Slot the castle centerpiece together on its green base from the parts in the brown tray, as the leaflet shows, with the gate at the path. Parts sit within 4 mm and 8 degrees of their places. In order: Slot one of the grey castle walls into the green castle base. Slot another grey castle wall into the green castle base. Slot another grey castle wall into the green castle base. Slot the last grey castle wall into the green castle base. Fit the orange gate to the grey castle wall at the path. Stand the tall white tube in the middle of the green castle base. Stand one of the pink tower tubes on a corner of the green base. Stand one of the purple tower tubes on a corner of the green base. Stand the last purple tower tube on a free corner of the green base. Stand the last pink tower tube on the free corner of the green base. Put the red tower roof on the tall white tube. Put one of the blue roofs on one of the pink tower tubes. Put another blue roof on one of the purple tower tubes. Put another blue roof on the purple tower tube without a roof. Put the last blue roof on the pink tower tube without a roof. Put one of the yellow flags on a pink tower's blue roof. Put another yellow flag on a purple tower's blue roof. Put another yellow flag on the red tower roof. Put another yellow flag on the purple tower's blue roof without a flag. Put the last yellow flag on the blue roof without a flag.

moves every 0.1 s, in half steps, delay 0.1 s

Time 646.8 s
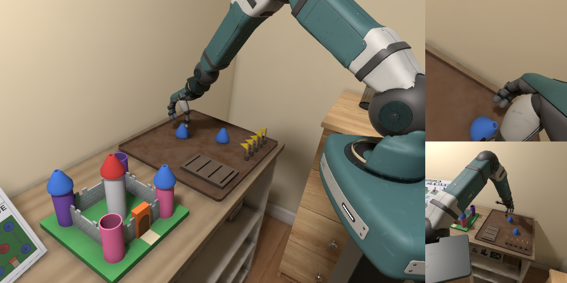C530 R484618486501600501435500576068t515505624i521588626m505588625e542500421

R509506516
hold
hold
R502524501
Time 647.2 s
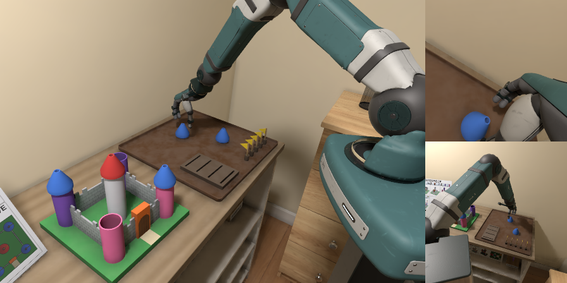C530 R485619488501600501435500576068t515505624i521588626m505588625e543501422

R500548500
R498558499
R501554498
R501534498
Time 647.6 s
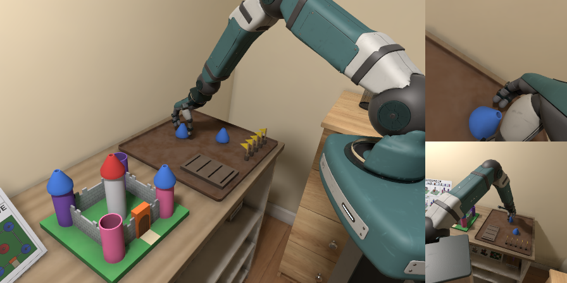C530 R485629488501600501435500576068t515505624i521588626m505588625e541508425

R500516500
hold
hold
Rt500506500i500496500m500495500
hold
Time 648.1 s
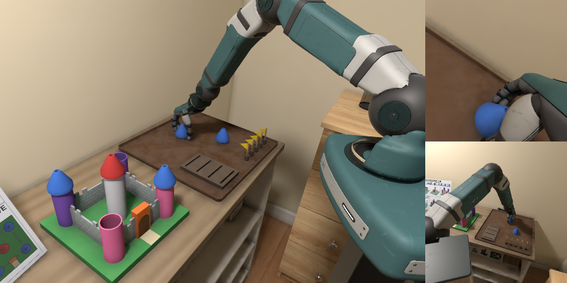C530 R485631488501600501435500576068t515505624i521588626m505588625e540510425

Rt500506500m500495500
Rt500505500i500496500m500495500
Rt500504500i500496500m500495500
Rt500504500i500495500m500495500
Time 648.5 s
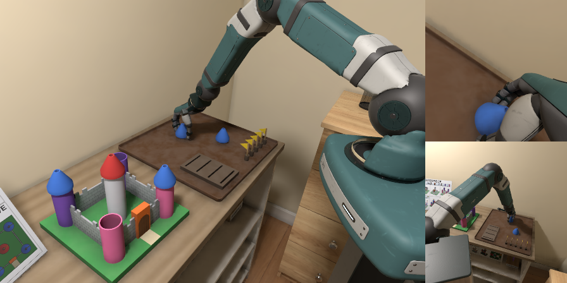C530 R485631488501600501435500576056t515512624i521583626m505582625e540510425

Rt500504500i500495500m499495500
Rt500504500i500495500m499495500
R501498498t500499500i500499500m500495500
R501488498t500503500i500498500m500500499
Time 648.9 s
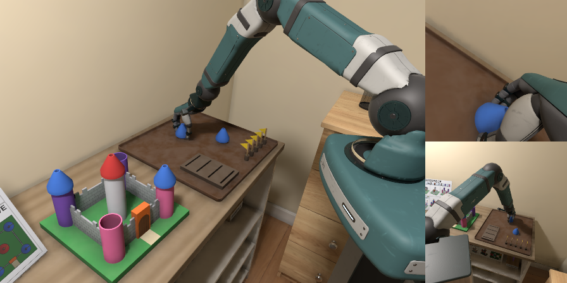C530 R485631488501600501435500576047t515515624i521578626m504576626e540510425

R500476500t500506499i500497499m500500499
R500466500
R500464500i500496499m500498500
R500474500
